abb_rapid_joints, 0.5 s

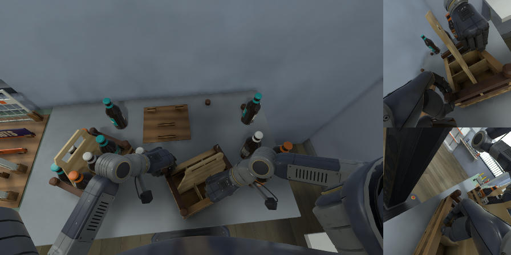R joints 76 58 -141 111 74 -40 -73, 210 -104 87, 10 5 -99, -36 93 1, 0, tips 15 36 125, 16 57 126, 6 44 74, -9 40 67, -21 39 59. L joints -51 -21 28 113 32 -64 -39, 307 66 110, 0 0 -100, -50 86 0, 19, tips 16 -28 124, 24 -62 125, 6 -62 125, -10 -41 58, -21 -40 53. Torso joints 750. Base. Head -6 60. Camera 96 -7 774, 50 -5 -87, -10 -99 0
T_ROB_R: MoveAbsJ [76.0,58.4,-140.8,111.4,73.9,-40.4,-73.5], vmax, fine, tool0;
T_ROB_R: g_MoveTo 0.0;
T_ROB_R: Set_thumb [15.0,36.3,124.6];
T_ROB_R: Set_index [15.9,56.8,125.8];
T_ROB_R: Set_middle [6.4,43.6,74.4];
T_ROB_R: Set_ring [-9.5,40.2,66.5];
T_ROB_R: Set_little [-21.1,39.0,59.4];
T_ROB_L: MoveAbsJ [-50.7,-21.3,28.0,112.9,32.4,-63.7,-39.4], vmax, fine, tool0;
T_ROB_L: g_MoveTo 19.1;
T_ROB_L: Set_thumb [15.6,-28.1,123.8];
T_ROB_L: Set_index [23.8,-62.4,125.0];
T_ROB_L: Set_middle [6.2,-61.9,124.7];
T_ROB_L: Set_ring [-9.5,-40.8,58.2];
T_ROB_L: Set_little [-21.2,-40.4,53.0];
Set_torso [749.5];
Set_base [0.0,0.0,0.0];
Set_head [-5.7,60.1];

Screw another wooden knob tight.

T_ROB_R: MoveAbsJ [75.9,57.9,-141.3,109.8,74.0,-40.1,-74.5], vmax, fine, tool0;
T_ROB_R: g_MoveTo 2.9;
T_ROB_R: Set_thumb [16.0,33.2,124.6];
T_ROB_R: Set_index [15.8,59.7,126.3];
T_ROB_R: Set_middle [6.4,43.6,74.5];
T_ROB_R: Set_little [-21.0,39.1,59.2];
T_ROB_L: MoveAbsJ [-53.9,-14.5,37.6,108.3,41.0,-77.6,-61.0], vmax, fine, tool0;
T_ROB_L: g_MoveTo 3.2;
T_ROB_L: Set_thumb [17.6,-59.3,111.8];
T_ROB_L: Set_index [20.9,-45.4,119.1];
T_ROB_L: Set_middle [5.0,-47.6,118.6];
T_ROB_L: Set_ring [-10.5,-42.3,56.2];
T_ROB_L: Set_little [-21.2,-41.4,51.0];
Set_base [0.1,0.0,0.0];
Set_head [-5.8,60.1];
